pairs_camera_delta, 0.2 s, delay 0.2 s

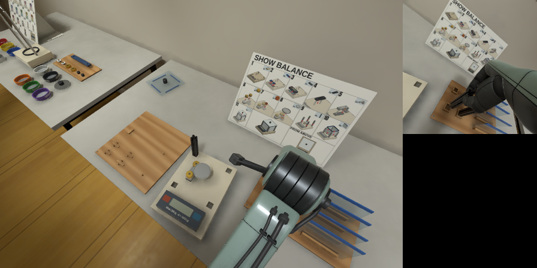R 202 121 518, 3 61 79, 64 -62 45, 0, tips 20 43 148, 22 70 149, 9 54 76, -13 51 68. Base. Camera 661, -3 -61 -79

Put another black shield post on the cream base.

position x=-10 y=+2 z=-2 thumb thumb_x=+1 thumb_y=+9 thumb_z=-3 index index_x=+1 index_y=-9 index_z=-3 middle middle_x=+0 middle_y=-1 middle_z=+0 ring ring_x=+0 ring_y=-1 ring_z=+0 | base forward=+0 left=+0 turn_left=+0.0
